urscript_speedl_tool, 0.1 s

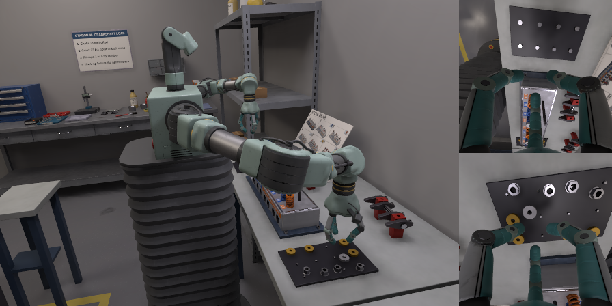R 294 543 730, -1 100 0, -90 -1 44, 39, tips 0 -28 147, 24 14 147, -24 13 146. L 86 400 1452, 0 100 0, 70 0 71, 41, tips 0 28 146, 25 -14 146, -25 -14 147. Base. Camera 625, -2 34 94, 100 6 0

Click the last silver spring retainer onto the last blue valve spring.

speedl(in_tool([0.023, -0.041, 0.042, 0.00, 0.00, 0.00]), a=5) # right
rq_move(184) # right
set_thumb([0.000, 0.000, 0.000]) # right
set_index([0.000, 0.000, 0.000]) # right
set_middle([0.000, 0.000, 0.000]) # right
speedl(in_tool([-0.004, -0.001, -0.001, 0.00, 0.00, 0.00]), a=5) # left
rq_move(182) # left
set_thumb([0.000, 0.000, 0.000]) # left
set_index([0.000, 0.000, 0.000]) # left
set_middle([0.000, 0.000, 0.000]) # left
set_base([0.000, 0.000, 0.00])
